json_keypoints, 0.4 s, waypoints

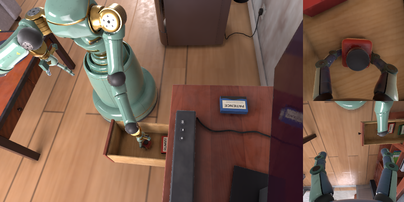R 358 7 789, 0 0 -100, 0 100 0, 83, tips 0 -50 96, 0 49 97. L 434 261 274, 12 28 -95, 93 -38 0, 33, tips 0 26 96, 0 -18 97. Camera 775 493 1337, -49 -19 -85, -13 98 -15
{"right": {"points": [358.3, 7.7, 908.9, 357.9, -44.2, 789.0, 357.8, 59.0, 788.8], "thumb": [0.0, -49.5, 96.4], "index": [0.0, 49.0, 96.9]}, "left": {"points": [420.2, 227.2, 388.3, 459.1, 251.3, 274.2, 409.6, 271.4, 274.1], "thumb": [0.0, 26.0, 95.8], "index": [0.0, -18.3, 96.6]}}

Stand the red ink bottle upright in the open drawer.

{"right": {"points": [358.2, 7.7, 908.9, 357.8, -44.2, 789.0, 357.6, 59.0, 788.8]}, "left": {"points": [420.1, 227.1, 388.1, 473.5, 245.3, 274.1, 395.1, 277.1, 273.9], "thumb": [0.0, 41.7, 95.9], "index": [0.0, -38.2, 96.2]}}
